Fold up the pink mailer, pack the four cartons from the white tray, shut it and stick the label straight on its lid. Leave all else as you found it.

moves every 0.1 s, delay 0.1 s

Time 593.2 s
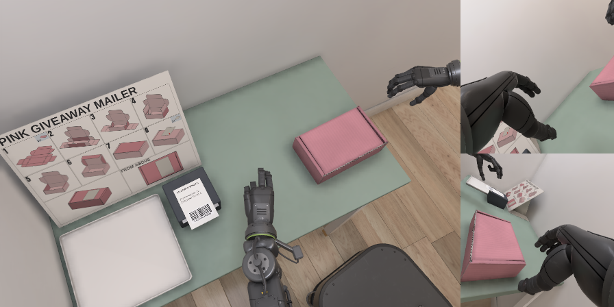C566 R616700383461592492408463515061t513502604i518576606m503576606r489577602l477575592e722648363 L520698317499573568500568427059t512497605i520427605m505424605r491466556l482467550e536662201

L478519454514484504500t500488500i500512500m500512500
L476521457514485503500t500490500i500505500m500505500
L471524463514485503500t500497500i500504500m500506500
L466527473515485503500t500497500
L463528485515485503500t501496499i500504499m500504499l500500499
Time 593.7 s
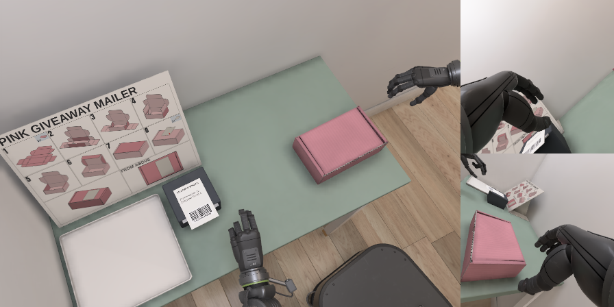C566 R616700383461592492408463515061t513502604i518576606m503576606r489577602l477575592e722648363 L509706299479557579510582444029t512481605i520441606m505439606r491466556l482467550e558682192

L462529494515485503500t501485496i499508498m500507497r500500498l500500498
L461529499515485503500t500497500i500501500m500502500r500500499l500501500
L470523501511488502500t500503501i500497501m500498501r500500501l500500501
L484513502507492501500r500500501
hold
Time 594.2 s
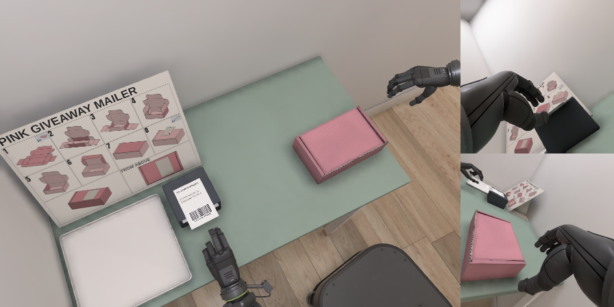C566 R616700383461592492408463515061t513502604i518576606m503576606r489577602l477575592e722648363 L491717295459538583516593466018t513475604i519445605m505444605r492466555l482467550e567699208

L500500500
hold
hold
hold
hold
hold
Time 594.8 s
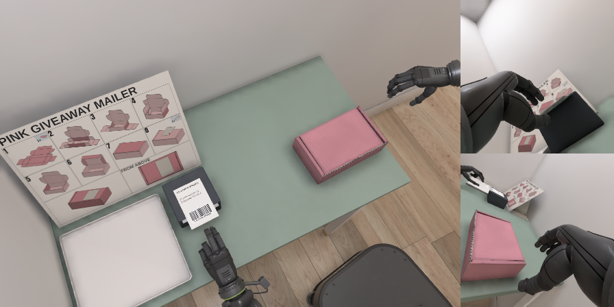C566 R616700383461592492408463515061t513502604i518576606m503576606r489577602l477575592e722648363 L490719296457536583517593468024t513479604i519443606m505442605r492466556l482467550e568700211

L500499500
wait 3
L497499506
L494499512
L491500516
L490501517
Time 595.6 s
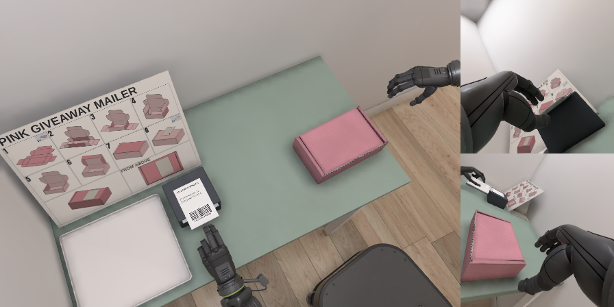C566 R616700383461592492408463515061t513502604i518576606m503576606r489577602l477575592e722648363 L489718298457536583517593469024t513479604i519443606m505442605r492466556l482467550e566700213

L490501517
L491500516
L495500511
hold
hold
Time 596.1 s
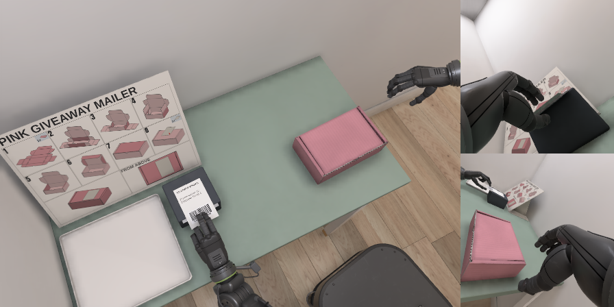C566 R616700383461592492408463515061t513502604i518576606m503576606r489577602l477575592e722648363 L484719305457536583517593469024t513479604i519443606m505442605r492466556l482467550e562701221

hold
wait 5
Lt500494500i500506500m500505500
hold
Li500506500m500505500
Lt500496500i500506500m500505500
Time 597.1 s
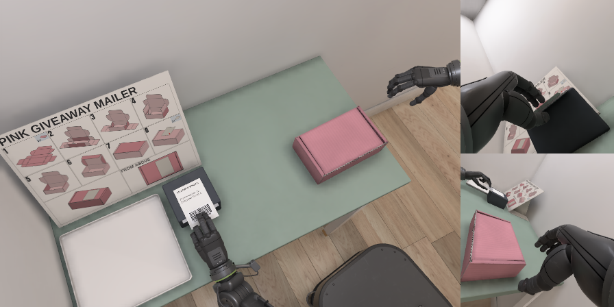C566 R616700383461592492408463515061t513502604i518576606m503576606r489577602l477575592e722648363 L484719305457536583517593468014t513474604i519448606m505446605r492466556l482467550e562701221

Lt500496500i500506500m500505500
Lt500496500i500506500m500505500
Lt500496500i500506499m500505500
Lt500495500i500502499m500505500
Lt500495500m500505500
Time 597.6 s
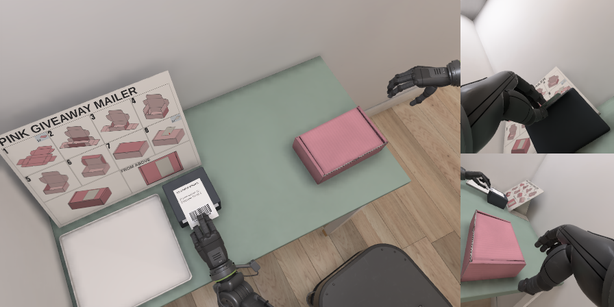C566 R616700383461592492408463515061t513502604i518576606m503576606r489577602l477575592e722648363 L484719305457536583517593469002t513468605i520454606m505453606r492466556l482467550e562700221

Lt500497500i500503499m500501499
Lt501492497i499507498m500505497r500500499l500500499
Lt502484492i497511496m499509494r500500497l500500498
Lt502479489i496513494m499512493l501500498
Li497512495m499511494r500500497l501500498
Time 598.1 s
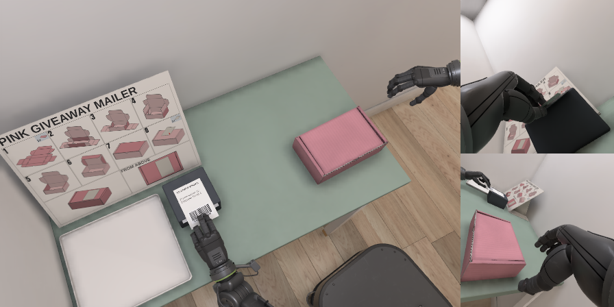C566 R616700383461592492408463515061t513502604i518576606m503576606r489577602l477575592e722648363 L484719305457536583517593469000t513466604i520455606m505455605r492466554l482467549e562701221

L501498498t502481491l501499498
L501493496r500500498
L501488495r500500498l500500498
L503485495r500500498l500500498
L503483494t503481491r500500498
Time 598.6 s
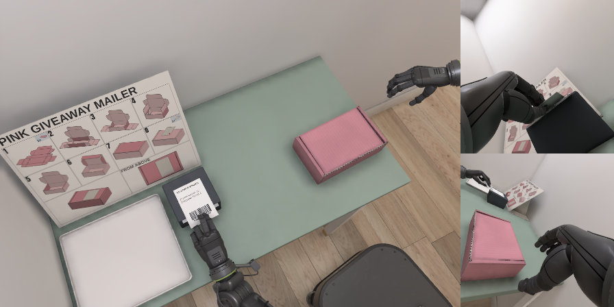C566 R616700383461592492408463516061t513502604i518576606m503576606r489577602l477575592e722648363 L484716305457536583517593468000t513464603i520457605m507456605r492466551l482466546e562700220

L503482494
L501481496r500499498l500499498
L502482496
L502481496
L503481495
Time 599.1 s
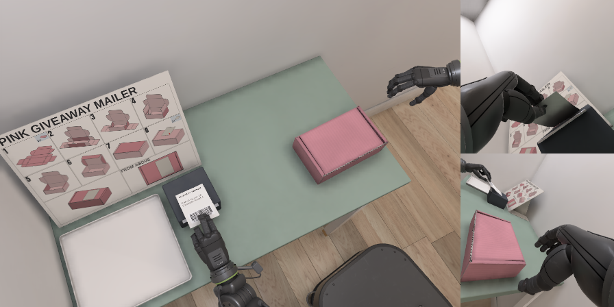C566 R616700383461592492408463515061t513502604i518576606m503576606r489577602l477575592e722648363 L485709303457536582517593468000t513464603i520457605m507456605r492466548l482465543e562699214

L502480493500501501500
L501479490r500499499
L499477487
L498476485
L498476485
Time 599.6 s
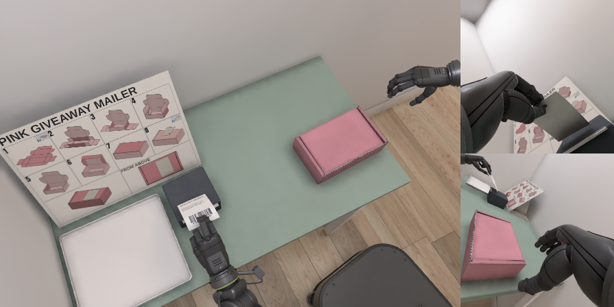C566 R616700383461592492408463515061t513502604i518576606m503576606r489577602l477575592e722648363 L485700299457536583516593468000t513464603i520457605m507456605r492465547l482465543e561696208

L498476484
L499481487
L499488492
hold
Lt505482491r499499500
